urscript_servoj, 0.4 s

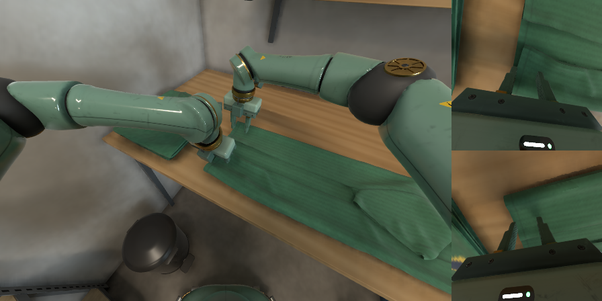R joints 114 6 -107 56 -104 96 -133, 651 -52 40, 0 0 -100, -47 -88 0, 40. L joints 110 23 -98 113 97 -87 92, 515 19 40, 30 -16 -94, -47 -88 1, 40. Torso joints 168. Base. Head 0 50. Camera 225 0 414, 64 0 -77, 0 -100 0
servoj([1.9851, 0.0978, -1.8752, 0.9709, -1.8102, 1.6725, -2.3274]) # right
rq_move(161) # right
servoj([1.9227, 0.4043, -1.7184, 1.9793, 1.6906, -1.5190, 1.5974]) # left
rq_move(162) # left
set_torso([0.168])
set_base([0.000, 0.000, 0.0000])
set_head([-0.0002, 0.8732])

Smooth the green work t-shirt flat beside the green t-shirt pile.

servoj([1.9521, 0.0918, -1.8791, 0.9566, -1.8174, 1.6418, -2.3193]) # right
servoj([1.8891, 0.3891, -1.7385, 1.9661, 1.6377, -1.5096, 1.6052]) # left
set_base([0.000, 0.000, 0.0002])
